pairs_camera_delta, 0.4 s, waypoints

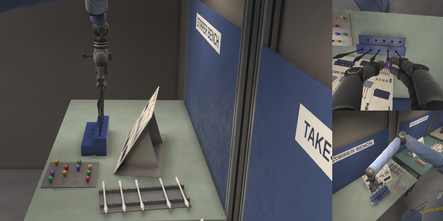R -301 -119 2011, -3 94 34, -8 -34 94, 11, tips 0 -18 176, 15 15 177, -15 16 177. Base. Camera 866, 3 -94 -34

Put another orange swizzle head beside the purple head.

position x=+0 y=-14 z=-5 rotation rx=-0.1 ry=+0.0 rz=+0.0 grip=+5 thumb thumb_x=+0 thumb_y=-1 thumb_z=+0 index index_x=+0 index_y=+3 index_z=+1 middle middle_x=+0 middle_y=+3 middle_z=+0 | base forward=+0 left=+0 turn_left=+0.0
